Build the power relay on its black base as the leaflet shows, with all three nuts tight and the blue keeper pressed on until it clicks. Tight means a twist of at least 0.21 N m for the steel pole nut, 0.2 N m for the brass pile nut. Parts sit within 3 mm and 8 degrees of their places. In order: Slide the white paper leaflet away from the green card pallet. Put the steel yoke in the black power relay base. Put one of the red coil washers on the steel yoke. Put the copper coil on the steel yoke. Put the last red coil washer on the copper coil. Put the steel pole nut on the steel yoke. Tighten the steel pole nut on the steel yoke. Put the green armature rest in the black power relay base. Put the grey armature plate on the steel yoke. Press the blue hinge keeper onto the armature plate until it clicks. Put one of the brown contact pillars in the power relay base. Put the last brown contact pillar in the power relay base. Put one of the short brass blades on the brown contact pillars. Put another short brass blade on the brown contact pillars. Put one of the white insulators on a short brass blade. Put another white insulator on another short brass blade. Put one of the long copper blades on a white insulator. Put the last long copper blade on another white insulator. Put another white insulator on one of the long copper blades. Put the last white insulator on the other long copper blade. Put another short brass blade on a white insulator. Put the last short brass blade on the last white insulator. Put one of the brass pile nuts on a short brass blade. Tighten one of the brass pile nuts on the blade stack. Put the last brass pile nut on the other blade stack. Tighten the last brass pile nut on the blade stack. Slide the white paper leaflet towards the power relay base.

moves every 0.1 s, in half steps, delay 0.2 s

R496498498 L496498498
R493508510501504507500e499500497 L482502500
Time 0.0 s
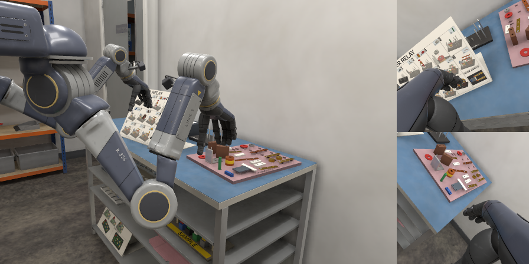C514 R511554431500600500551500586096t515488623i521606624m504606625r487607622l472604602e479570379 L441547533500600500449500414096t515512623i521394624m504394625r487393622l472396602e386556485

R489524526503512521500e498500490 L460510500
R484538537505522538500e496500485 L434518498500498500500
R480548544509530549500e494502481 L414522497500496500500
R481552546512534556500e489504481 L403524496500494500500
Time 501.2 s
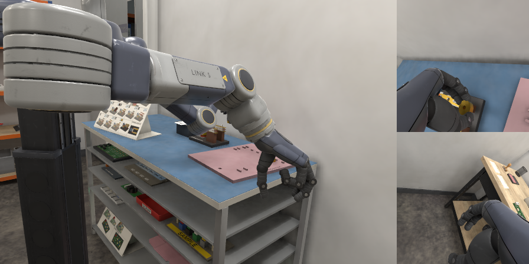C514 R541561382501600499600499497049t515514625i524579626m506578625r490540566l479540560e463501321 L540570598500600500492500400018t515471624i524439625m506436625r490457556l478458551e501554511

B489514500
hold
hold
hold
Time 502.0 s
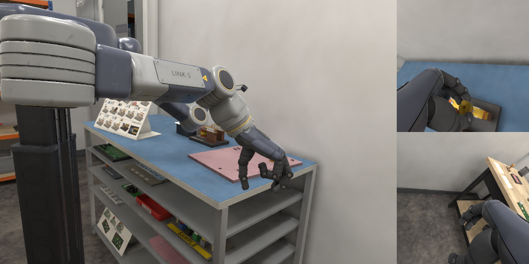C514 R535562388501600500600499497049t515514625i524579626m506578625r490540566l479540560e458501328 L535570604500600500492500400018t515471624i524439625m506436625r490457556l478458551e496554518

hold
hold
hold
L496508501501500497500
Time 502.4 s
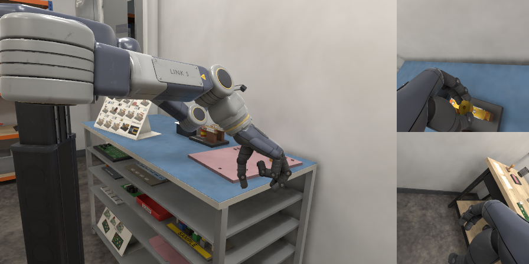C514 R536562388501600500600499497049t515514625i524579626m506578625r490540566l479540560e458501329 L535570604500600500492500400018t515471624i524439625m506436625r490457556l478458551e496554518

L494516502501500494500
L494516502501500494500
L497508499
hold
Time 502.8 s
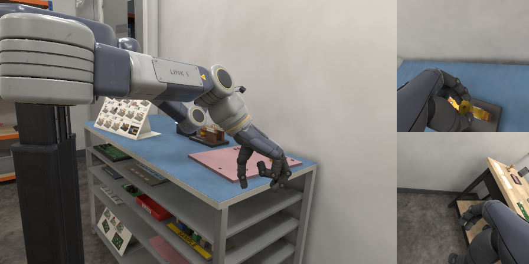C514 R535562388501600500600499497049t515514625i524579626m506578625r490540566l479540560e458501328 L535573604503600501492501400018t515471624i524439625m506436625r490457556l478458551e494556517

hold
hold
L497498502
L495500503503500498500
L494502502505500497500
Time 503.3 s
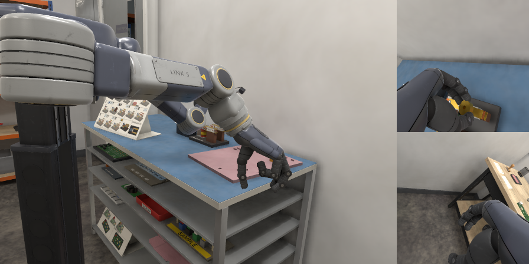C514 R536562388501600500600499497049t515514625i524579626m506578625r490540566l479540560e458501329 L535573604503600501492501400018t515471624i524439625m506436625r490457556l478458551e494556517

L496504501
L497506499
L497508499
L497508499
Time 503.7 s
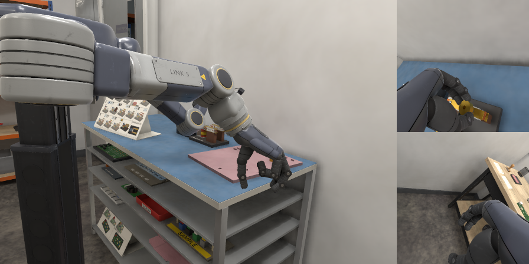C514 R536562388501600500600499497049t515514625i524579626m506578625r490540566l479540560e458501329 L535574605505600503492503400018t515471624i524439625m506436625r490457556l478458551e493558516

L498508501
L498508501
L497506499t501487497m500508497
L497506499
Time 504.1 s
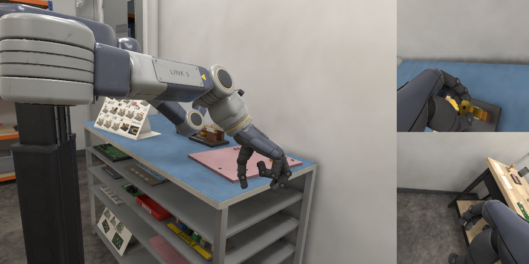C514 R536562388501600500600499497049t515514625i524579626m506578625r490540566l479540560e458501328 L535576605505600503492503400018t515471624i524440625m506437625r490457556l478458551e493559516

hold
hold
L496500501499542506500
L493500500500582510500t500488497
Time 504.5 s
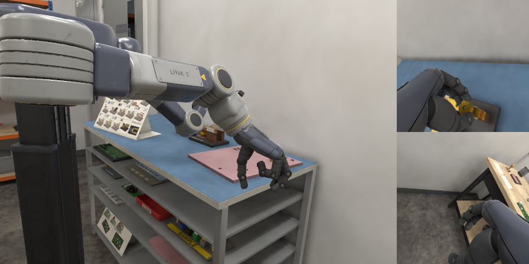C514 R535562388501600500600499497049t515514625i524579626m506578625r490540566l479540560e458501329 L535577605505600503492504400018t516471624i524439625m506437625r490457556l478458551e492559516

L491500501500594507500
L491500501499596503500t498490497m500507497
L491500501500596500500i498506499
L492500503502596499500t497491497
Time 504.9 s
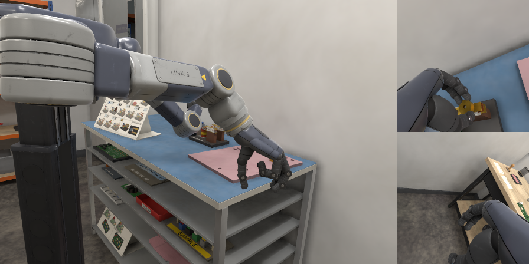C514 R536562388500600500600499497049t515514625i524579626m506578625r490540566l479540560e458501328 L534577604500600501432501427017t517470624i525438625m506437625r490457556l478458551e489560523

L492500503499596498500
L493498504499596498500
L493498504499596498500e490442582
L493498504502590499500t497492498i499506498m500506498
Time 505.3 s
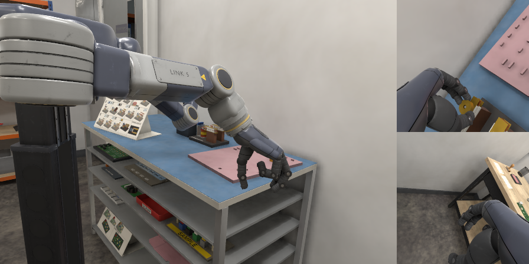C514 R536562388501600500600499497049t515514625i524579626m506578625r490540566l479540560e458501328 L534577604501600500400501491018t517470624i524438626m506437625r490457556l478458551e487554538

L493498504502556499500t496492498
L493498504500520500500
Lm500507497
hold
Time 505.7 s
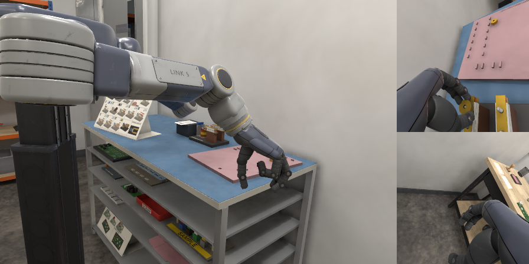C514 R536562388501600500600499497049t515514625i524579626m506578625r490540566l479540560e458501328 L534577604502600499406502535018t516470624i524438626m506436625r490457556l478458551e485545549

L497498499500500500500
hold
L497498502
hold
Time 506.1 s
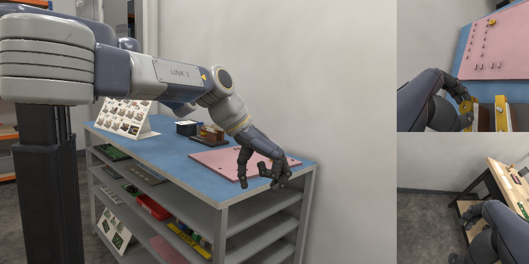C514 R536562388501600500600499497049t515514625i524579626m506578625r490540566l479540560e458501329 L534577604502600499406502535018t515470624i524438626m506436625r490457556l478458551e485545549

L497498499500500500500
hold
hold
hold
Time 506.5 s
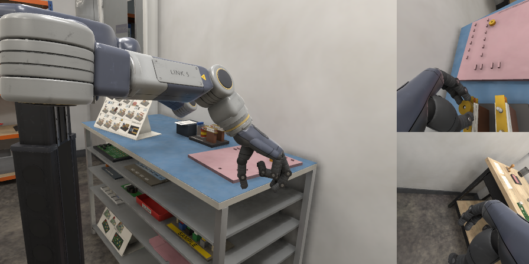C514 R536562388501600500600499497049t515514625i524579626m506578625r490540566l479540560e458501329 L534577604502600499406502535018t515470624i524439626m506436625r490457556l478458551e485545549

L497498499
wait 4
L497500502500494500500t499495499i500502500m500504499
L496500505502482499500t500499500i500501500m500501500
L496500505502446499500t500501500i500499500m500499500
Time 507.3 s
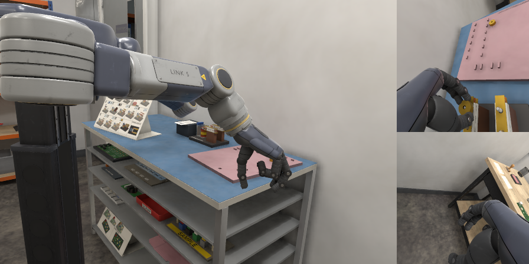C514 R536562388501600500600499497049t515514625i524579626m506578625r490540566l479540560e458501329 L534577604502600499406502533018t515471624i524439626m506436625r490457556l478458551e485546548

L497502502500410500500t500503500i499498500m500498500
L497502499500394500500t500504500i499497499m500497499
L497500499501388502500t500506500i499493499m500494500r500501502l500501501e513546409
L499498498500386500500i500492499m500495500r500502504l500501503
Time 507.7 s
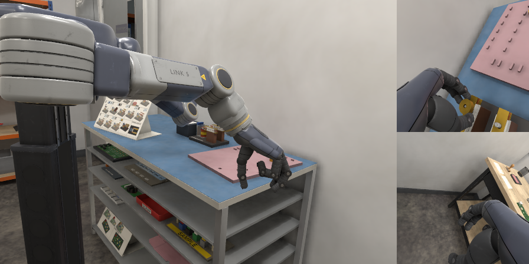C514 R536562388501600499600499497049t515514625i524579626m506578625r490540566l479540560e458501329 L534577605502600501406502465025t515474624i524434626m506433625r490457556l478458551e487557534

L501498497500388500500r500504505l500501504
L501498497501392502500i500498500r500502506l501502506
L502498499501394502500i500501500r500500504
L502498499501418502500r500499503l500500503
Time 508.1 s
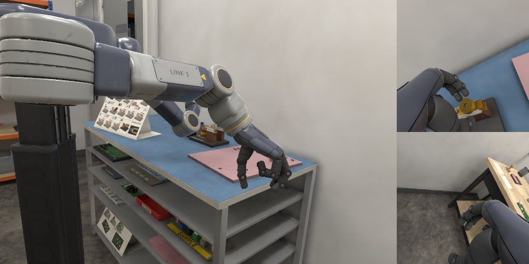C514 R536562388501600500600499497049t515514625i524579626m506578625r490540566l479540560e458501329 L533577605501600501456501410035t515478624i524427625m506429625r490460561l478459555e490561519

L502498499501462502500r500500502l500500502
Lr500500502
L499498498500500500500r500500502l501501502
hold
